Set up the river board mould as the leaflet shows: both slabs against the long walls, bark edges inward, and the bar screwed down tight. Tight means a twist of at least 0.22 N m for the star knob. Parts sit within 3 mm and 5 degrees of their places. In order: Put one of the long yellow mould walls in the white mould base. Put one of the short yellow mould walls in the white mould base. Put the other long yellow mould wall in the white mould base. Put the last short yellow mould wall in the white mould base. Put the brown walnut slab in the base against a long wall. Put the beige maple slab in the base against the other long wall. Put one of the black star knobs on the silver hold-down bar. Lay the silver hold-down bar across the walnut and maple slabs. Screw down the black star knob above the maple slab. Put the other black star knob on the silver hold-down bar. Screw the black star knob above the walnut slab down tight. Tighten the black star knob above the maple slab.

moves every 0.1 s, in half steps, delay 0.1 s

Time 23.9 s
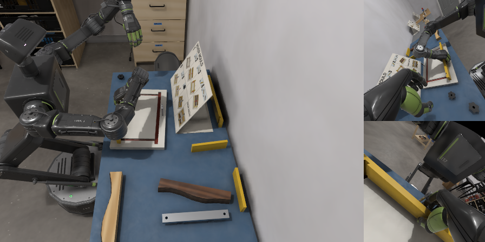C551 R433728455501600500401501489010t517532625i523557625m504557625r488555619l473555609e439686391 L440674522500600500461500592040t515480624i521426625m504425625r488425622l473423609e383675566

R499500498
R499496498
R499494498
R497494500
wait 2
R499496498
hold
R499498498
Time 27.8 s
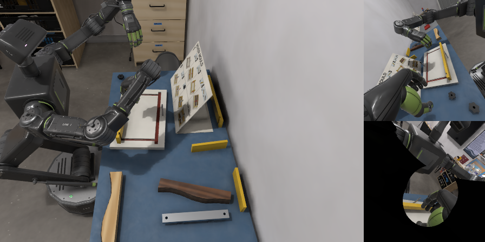C551 R451691434500600500413500549035t515522624i521571625m504572625r488572621l472574609e432670373 L441674522500600500461500592040t515480624i521426625m504425625r488425622l473423609e383675566

R535486456500532500500
R533486457500532500500
R533486460500534500500
R531484461500534500500
R528484460499534498500e486490478
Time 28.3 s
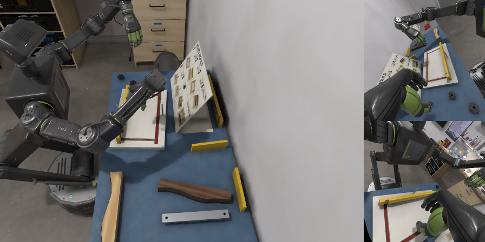C551 R462688421500600500436500577035t515522624i521571625m504572625r488572621l472574609e428669363 L441674522500600500461500592040t515480624i521426625m504425625r488425622l473423609e383675566

R526486461499532498500
R528486463500532500500
R528486463500534500500
R528486463500534500500
R525486463499532498500
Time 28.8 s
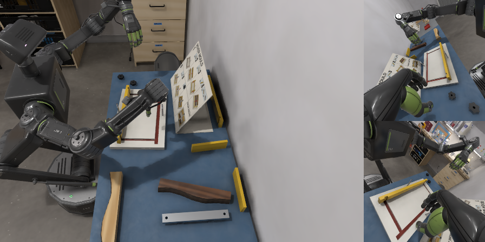C551 R470684411500600500464500593035t515522624i521571625m504572625r488572621l472574609e424668357 L441674522500600500461500592040t515480624i521426625m504425625r488425622l473423609e383675566

R526486464499532498500
R527486466502534499500e488490487
R527484466502534499500
R527484466499532498500
R527486469499530498500
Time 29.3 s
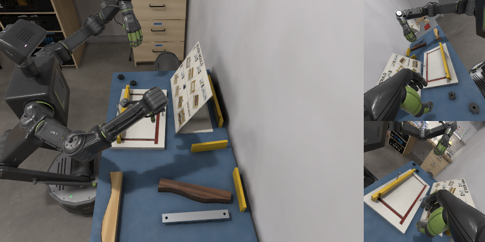C551 R477681402500600500492500600035t515522624i521571625m504572625r488572621l472574609e422666354 L441674522500600500461500592040t515480624i521426625m504425625r488425622l473423609e383676566

R523490471500528500500
R515492477500522500500
R508494484500514500500
R503496493499508498500
R500496500
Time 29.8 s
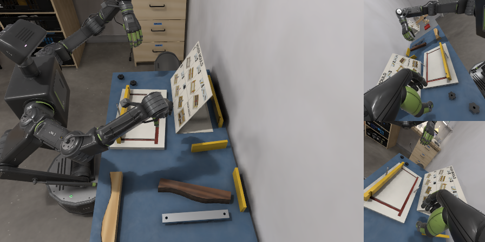C551 R483679395500600500513500599035t515522624i521571625m504572625r488572621l472574609e420665353 L441674522500600500461500592040t515480624i521426625m504425625r488425622l473423609e383675566

hold
hold
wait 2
R497498502
R495498503
hold
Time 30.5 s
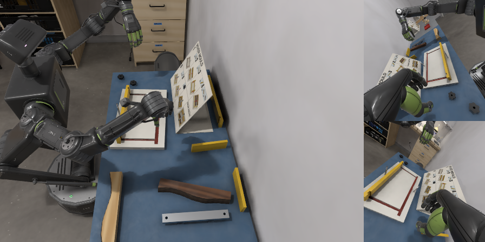C551 R483679396501600500513500599035t515522624i521571625m504572625r488572621l472574609e420665353 L441674522500600500461500592040t515480624i521426625m504425625r488425622l473423609e383675566

hold
hold
B501498500
B503491500
B506480500
B510470500
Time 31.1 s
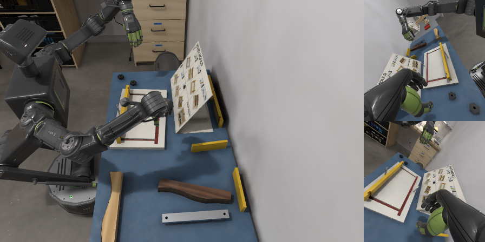C551 R483679395501600499513500599035t515522624i521571625m504572625r488572621l472574609e421665351 L441674522500600499461501592040t515480624i521426625m504425625r488425622l473423609e384675564

B513461500
B515454500
B517448500
B519443500
B520440500
